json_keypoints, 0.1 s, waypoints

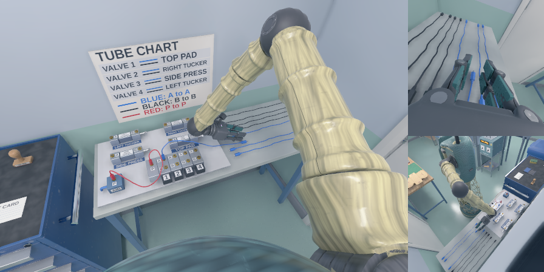R 701 -392 73, -8 -91 -41, -100 9 -1, 28. Base. Head -18 47. Camera 126 -25 764, 65 -21 -73, -31 -95 0
{"arm": {"points": [709.7, -283.4, 122.8, 724.4, -394.3, 73.4, 676.8, -390.2, 73.0]}, "base": [0.0, 0.0, 0.000], "head": [-0.314, 0.820]}

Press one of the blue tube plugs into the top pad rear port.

{"arm": {"points": [709.9, -286.6, 119.9, 726.6, -397.4, 70.9, 678.9, -394.3, 70.8]}, "base": [0.7, 0.0, 0.000], "head": [-0.306, 0.821]}
